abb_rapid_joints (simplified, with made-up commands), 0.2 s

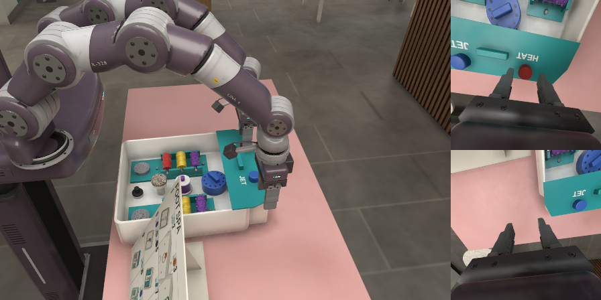R joints 11 43 23 64 0 50 -13, 551 -285 1002, 0 0 -100, -2 100 1, 50. L joints -19 65 2 68 0 45 20, 554 19 930, 0 0 -100, -1 100 0, 50. Torso joints 802. Base. Camera 380 -839 1637, 10 75 -66, 99 -13 0
T_ROB_R: MoveAbsJ [11.1,43.1,22.8,64.0,0.3,50.2,-12.5], v10, fine, tool0;
T_ROB_R: g_MoveTo 50.0;
T_ROB_L: MoveAbsJ [-18.9,64.8,2.4,68.0,-0.1,44.5,19.6], v10, fine, tool0;
T_ROB_L: g_MoveTo 50.0;
Set_torso [802.0];
Set_base [0.0,0.0,0.0];

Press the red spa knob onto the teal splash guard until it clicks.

T_ROB_R: MoveAbsJ [11.1,43.0,22.8,64.1,0.3,50.1,-12.5], v10, fine, tool0;
T_ROB_L: MoveAbsJ [-18.8,59.1,3.5,73.3,-0.1,43.9,18.0], v150, fine, tool0;
Set_base [0.1,0.1,0.0];
